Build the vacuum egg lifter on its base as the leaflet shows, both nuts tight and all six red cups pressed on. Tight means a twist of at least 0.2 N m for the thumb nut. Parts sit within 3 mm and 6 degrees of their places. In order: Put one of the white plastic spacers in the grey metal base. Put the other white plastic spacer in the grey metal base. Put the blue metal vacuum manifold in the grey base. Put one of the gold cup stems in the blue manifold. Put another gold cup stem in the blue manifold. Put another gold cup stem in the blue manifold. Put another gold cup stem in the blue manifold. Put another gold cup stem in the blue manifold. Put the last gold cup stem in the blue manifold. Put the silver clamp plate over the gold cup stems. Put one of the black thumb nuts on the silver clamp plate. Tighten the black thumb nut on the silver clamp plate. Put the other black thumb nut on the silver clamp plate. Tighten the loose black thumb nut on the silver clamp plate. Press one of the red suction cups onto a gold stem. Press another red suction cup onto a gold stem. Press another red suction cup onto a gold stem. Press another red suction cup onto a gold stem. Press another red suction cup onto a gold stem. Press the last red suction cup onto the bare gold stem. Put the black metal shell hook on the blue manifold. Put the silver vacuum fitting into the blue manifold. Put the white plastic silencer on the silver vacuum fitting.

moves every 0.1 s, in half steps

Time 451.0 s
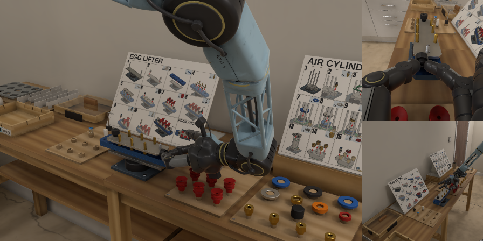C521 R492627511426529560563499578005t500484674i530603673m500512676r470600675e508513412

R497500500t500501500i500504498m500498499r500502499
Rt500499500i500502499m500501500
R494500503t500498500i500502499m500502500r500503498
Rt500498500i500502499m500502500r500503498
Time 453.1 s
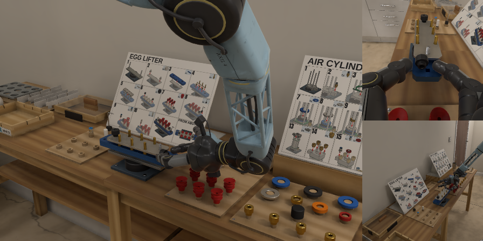C521 R492627511426530560563499578035t500470676i530624658m500528678r470622659e509512411

R499498501495500491500
R499496501492500488500
R499494501488500484500
R500492500485500478500
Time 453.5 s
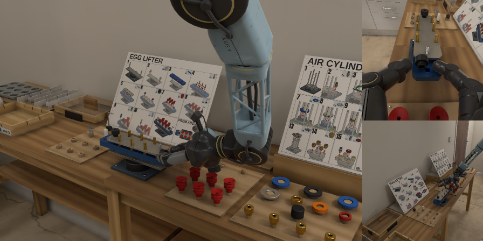C521 R491626511429539558562499578035t500470676i530624657m500528678r470622659e511504411

R497492500482500475500
R496492501481500474500
R497490503480500472500
R499490501480500472500
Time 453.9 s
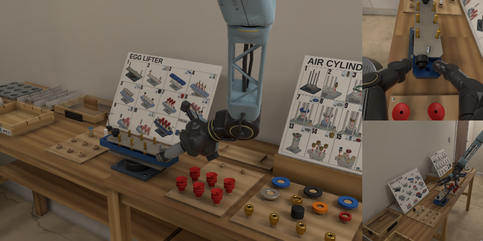C521 R491625511438559552562497578035t500470676i530624657m500528678r470622659e515487415

R497490503481500471500
R496492501480500472500
R496492501481498474500
R497492503481498474500
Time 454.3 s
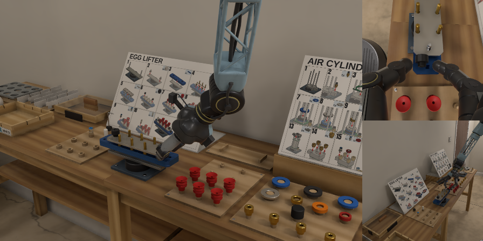C521 R491624511452577542562496579035t500470676i530624657m500528678r470622659e517470426

R496492504480500472500
R494494503480500472500
R493496504480500472500
R493496504480500472500
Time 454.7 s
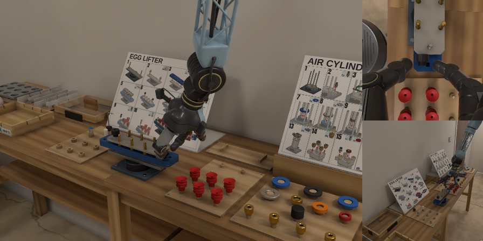C521 R490623512468590531561495579035t500470676i530624657m500528678r470622660e513455445

R493496507481498474500
R493498507480498475500
R494498505481500477500
R494498505484500477500
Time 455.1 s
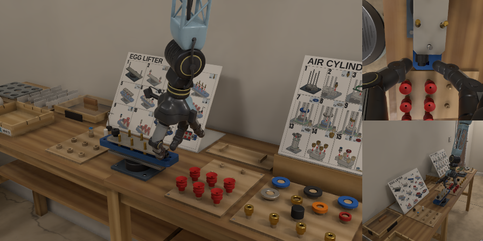C521 R490623513485597519560494580035t500470676i530624657m500528678r470622660e503443471

R493500504484500477500
R493500504482498478500
R491500505484498480500
R491500505484500480500
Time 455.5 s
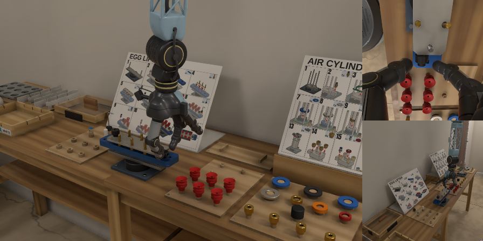C521 R488622513500600508559493581035t500470676i530624657m500528678r470622660e487438494

R494500503484500480500
R494500505484500480500e390504605
R494500505484500480500
R493500504484500480500
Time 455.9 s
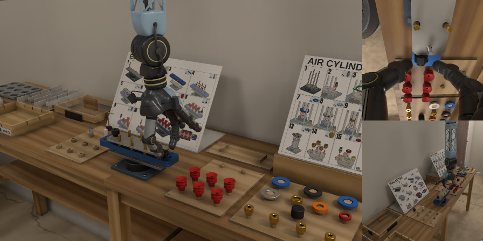C521 R488622514514599498558493581035t500470676i530624657m500528678r470622660e466438515

R491500503485500481500
R491502503485500481500e377530579
R494504503486500483500
R496504501489498485500
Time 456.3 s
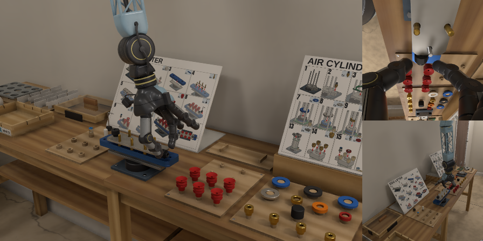C521 R487622514527596489558493581035t500470676i530624657m500528678r470622660e443443530

R496502501492498488500
R497500500495500494500
hold
R500502500499500499500
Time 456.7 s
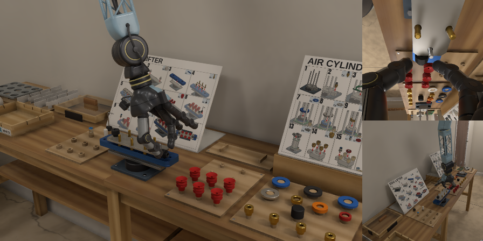C521 R487622514531594485557494582035t500470676i530624657m500528678r470622660e432446535

hold
Rt500501500r500503497
R500502500
R500508497t500504499i500498502m500495499r500501499
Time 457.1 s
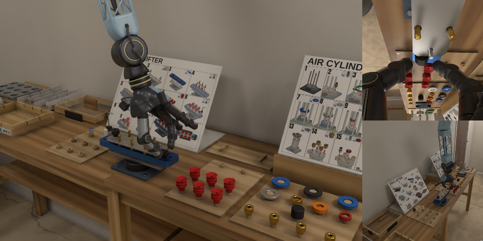C521 R487622515532594485557494582034t500470676i530624657m500528678r470621660e431447536

R499512499t500501500i500500499m500499501r500503497
R499512499t500502500i500500499m500498500
R500508500t500499500m500501500r500505496
R500506500i500502499r500503497
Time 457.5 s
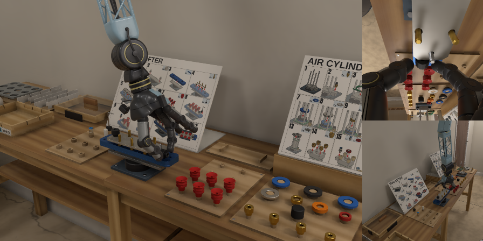C521 R487624514532594485557494582030t500472676i530624657m500526678r470621660e432449536

R500504500t500499500i500501500m500501500r500504496
R500504500r500502498
hold
R500502500
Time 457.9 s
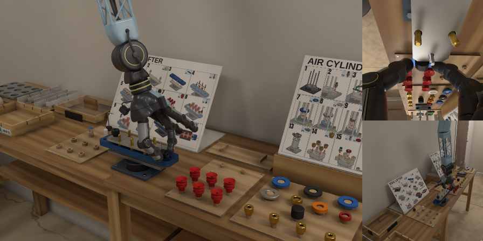C521 R487625514532594485557494582032t500471676i530625657m500526678r470625657e432450536

R500502500
R499504499
hold
R500504500
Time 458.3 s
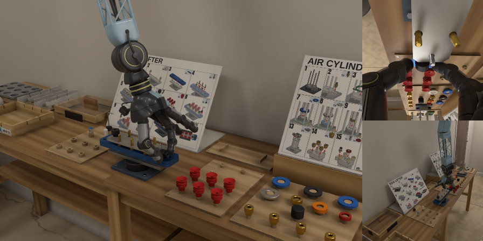C521 R487626514532594485557494582033t500471676i530625657m500527678r470625657e432451536

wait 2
R499504499m500499501
hold
Rt500501500m500500501
Rm500499500
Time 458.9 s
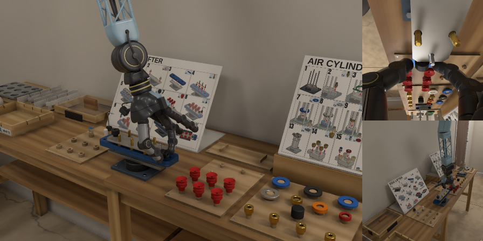C521 R487626514532594486557493582033t500471676i530625657m500528678r470625657e432451536

Rt500503499i500498502m500494498r500497503
Rt500505499i500493506m500491498r500493506
R499502501t500505499i500493506m500492498r500493506
Rt500504499i500492506m500494499r500492506
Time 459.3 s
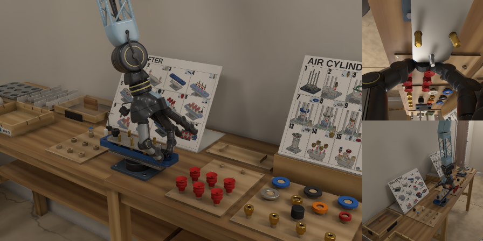C521 R487626514532594485557493582022t500476675i530618662m500521676r470619662e432451536

Rt500504499i500492506m500495499r500492506
Rt500504499i500492506r500492506
Rt500500501i500510492m500503502r500510492
Rt500502501m500500502
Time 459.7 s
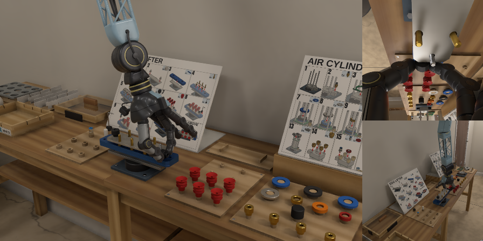C521 R487626514532594485557494582022t500476675i530618663m500521677r470618663e432451536

Rt500503501
R500502500t500504500m500497501
Rt500505500m500496501
Rt500506499m500496500
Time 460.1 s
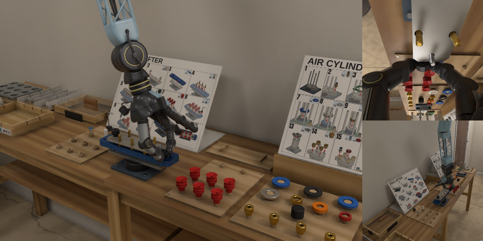C521 R487625514532594485557493582019t500477677i530624657m500520678r470624657e432450536

Rm500494500
R501502501t500507499
Rm500494500
Rt500502499m500497499
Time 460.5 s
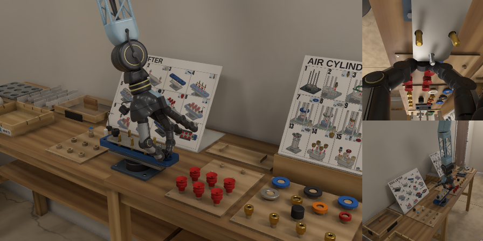C521 R487625514532594485557494582016t500479677i530624657m500518679r470625657e432450536

Rt500505498m500493498r500499500
Rt500509497i500496504m500488496r500496504
R500502500i500491508r500493506
Rr500492506
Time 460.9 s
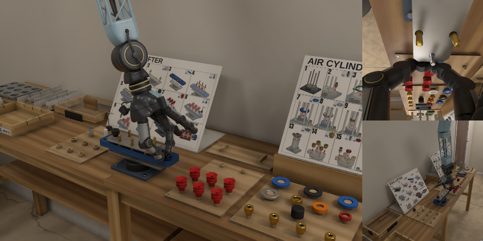C521 R487625514532594485557494582013t500479677i530619662m500515678r470619662e432450536

Ri500492506r500492506
Ri500492506r500492506
Ri500492505r500492505
Ri500493504r500492505
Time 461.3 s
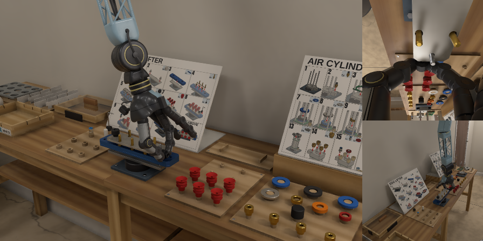C521 R487625514532594485557494582013t500478677i530608670m500515678r470608669e432450536

R503502500i500496503r500492505
R503500500i500494504r500492505
R503498497i500495503r500492504
R504496496i500501499r500496502
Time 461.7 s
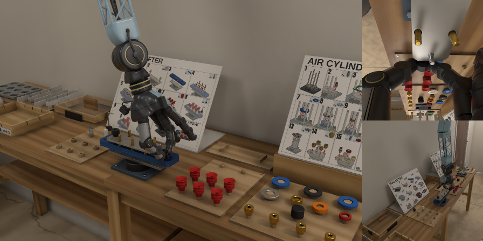C521 R487625514532594485557494582012t500480676i530599676m500516678r470599675e432450536

R504492496m500490496r500497501
R504492499r500497501
R503494497
R501496499
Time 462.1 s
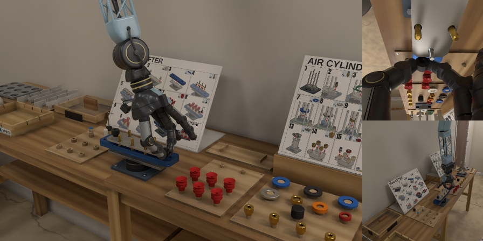C521 R488624514532594485557494582012t500480676i530603674m500516678r470596676e433449535

hold
hold
hold
R501500499501500501500
R500498497504500504500
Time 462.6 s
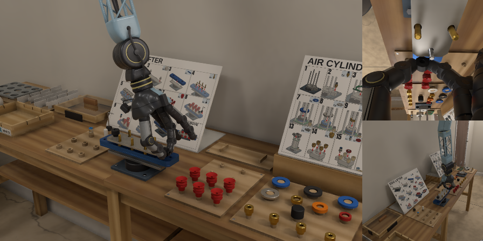C521 R488624514531594485557494582012t500480676i530603674m500516678r470595676e434448535

R500496497505500509500
R501496499507500510500
R503494500509500513500
R504492499511500517500
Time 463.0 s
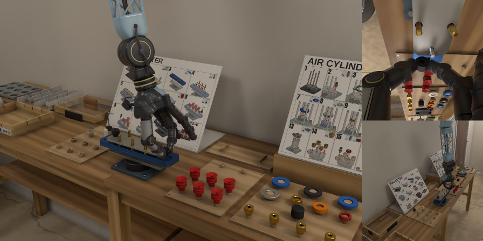C521 R488623514525596490557494582012t500480676i530603674m500516678r470595676e447443528

R506490497512500519500
R504492496513500520500
R504492499516500520500
R504490499516500520500
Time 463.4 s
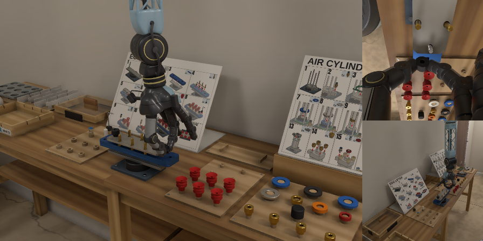C521 R488621514512599499558494581012t500480676i530603674m500516678r470595676e470437511

R506490497515500522500
R504492499515500522500
R504492499516500523500
R506492497516502523500
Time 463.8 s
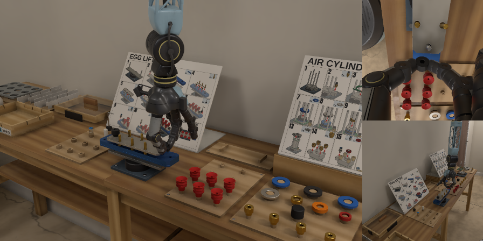C521 R489619514497600509559494581012t500480676i530603674m500516678r470595676e489436491

R507492496518502525500
R504492499519500526500
R503494500520500528500
R501498501520500528500
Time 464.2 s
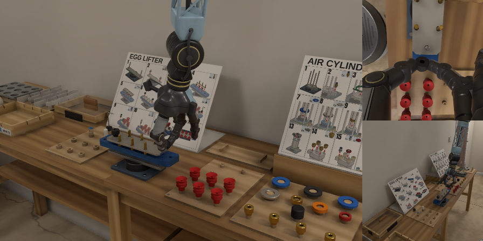C521 R489618514480596521560495580013t500480676i530603674m500516678r470595676e504440467

R501500501520500528500
R500500503522500529500
R498498504522500529500e538562399
R500498503520500528500
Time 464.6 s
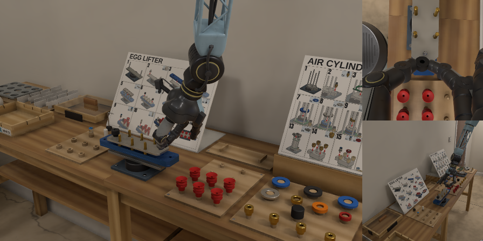C521 R489617514462586533560496580013t500480676i530603674m500516678r470595676e513451446

R498500504520502528500
R497502503520502528500
R500500503520500528500
R500502503520500528500
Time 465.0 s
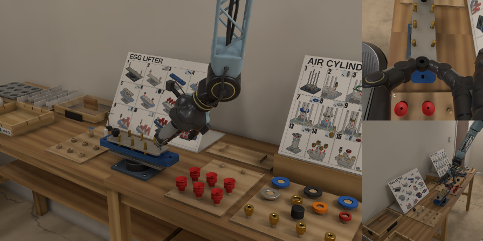C521 R489617515447572545561497579013t500480676i530603674m500516678r470595676e516465432

R498502504520500528500
R498502504522500526500
R500502503519502526500
R498502504518502525500
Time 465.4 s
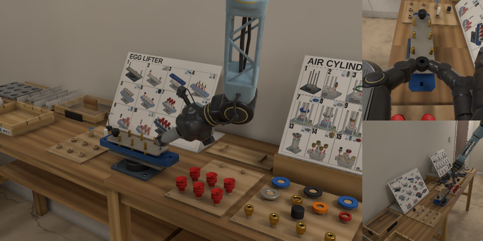C521 R488616516435553554562497578013t500480676i530603674m500516678r470595676e516481422

R497502506516500520500
R496502504514500517500
R496502504509500513500
R494506505505500509500
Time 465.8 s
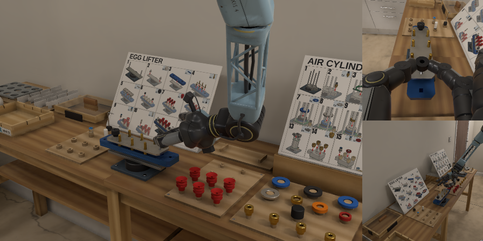C521 R488616517429539558562498578013t500480676i530603674m500516678r470595676e514492419

R493506507
R493506504
hold
hold
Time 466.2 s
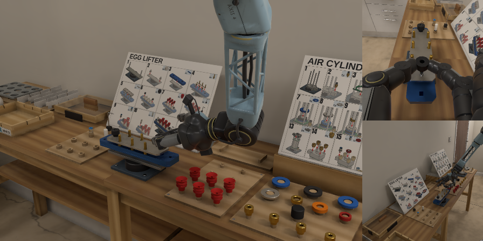C521 R487618518428538558562498578013t500480676i530603674m500516678r470595676e514494420

hold
hold
R499502501
hold
R500504503
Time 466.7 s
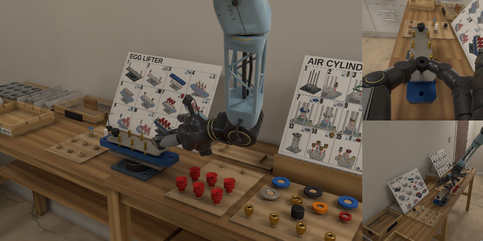C521 R486618518428538558562498578013t500480676i530603674m500516678r470595676e514494420

R501504501
R500504500
hold
R500502500
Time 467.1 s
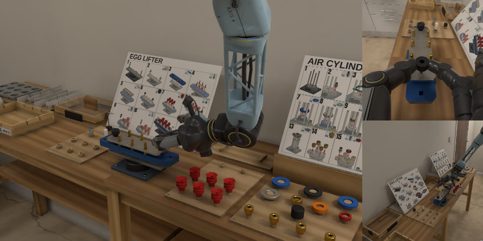C521 R487619519428538558562498578013t500480676i530603674m500516678r470595676e513495420

R501504501
R500504500
R500504500
hold
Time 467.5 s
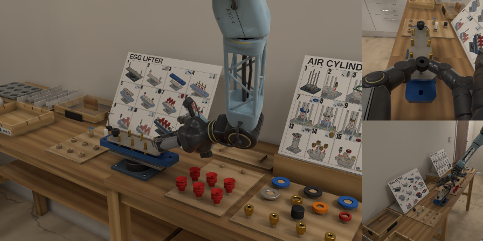C521 R487620519428538558562498578013t500480676i530603674m500516678r470595676e513496421

R499504499
R499504499
R501504499
R501504501
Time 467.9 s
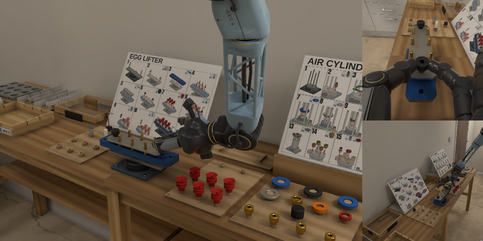C521 R487620518428538558562498578013t500480676i530603674m500516678r470595676e513497421

R499506501
R499506501
R499506499
R499504499
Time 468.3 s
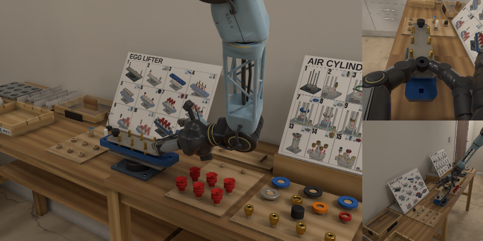C521 R487622519428538558562498578013t500480676i530603674m500516678r470595676e513498421

hold
R500502500
hold
hold
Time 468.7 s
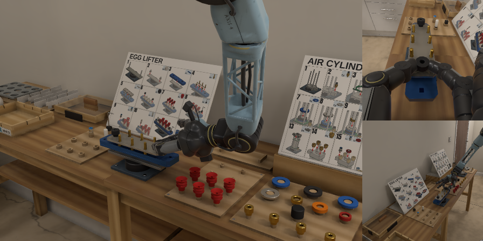C521 R487622519428538558562498578013t500480676i530603674m500516678r470595676e513498421

hold
hold
R500500500
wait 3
Rt500506498i500506496r500499500
Rt500503499i500502499m500495498
Rt500499500i500500501m500501500r500501500
Rr500501500
Rt500499500
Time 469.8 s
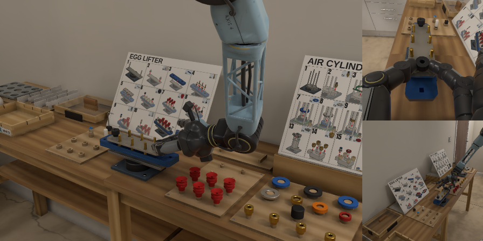C521 R487622518428538558562498578016t500479677i530602674m500518679r470596676e513498421

Rt500499500m500501500
Rt500498500i500505497m500502500r500503498
Rt500494499i500509495m500506499r500508496
Rt500492499i500515490m500508499r500516491
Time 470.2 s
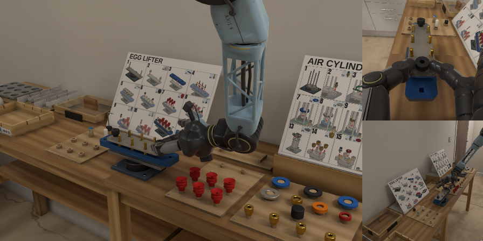C521 R487622519428538558562498578023t500475676i530606672m500522678r470601673e513498421

Ri500511493m500508500r500516490
Ri500513490m500505500r500516489
Ri500510491m500502500r500512491
Ri500508493r500509493
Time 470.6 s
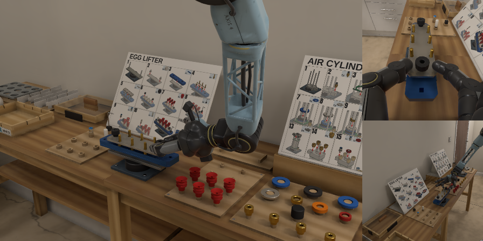C521 R487622519428538558562498578034t500470676i530620661m500528678r470620661e513498421

Ri500505495r500506495
R500498500497500497500
R499498501495498491500
R499496501491496487500
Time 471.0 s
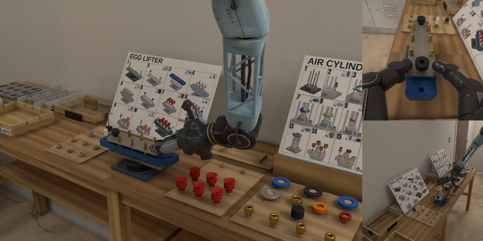C521 R486622519429542557561498579034t500470676i530624657m500528678r470624657e513496422

R497496503488496484500
R498494504485496478500
R497492503484494474500
R497492503481494474500
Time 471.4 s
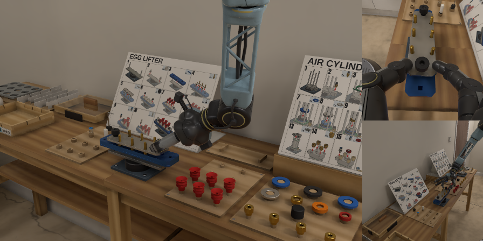C521 R486621519435559549558497581034t500470676i530624657m500528678r470624657e515483428

R496492504481494474500
R496492504481494474500
R497492503480494472500
R497492503480494472500
